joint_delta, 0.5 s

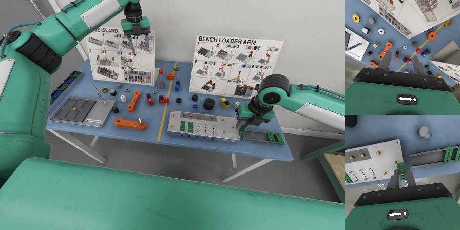R joints 75 59 -79 128 82 -94 68, 448 -250 79, 0 -1 -100, 0 -100 1, 21. L joints 95 33 -78 71 89 -105 65, 713 244 243, 0 0 -100, 44 -90 0, 60. Torso joints 585. Base. Camera 129 9 547, 58 8 -81, 14 -99 0

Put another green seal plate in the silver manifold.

R515270484459489461683490 L500501500503500500501500 T501 B500500500
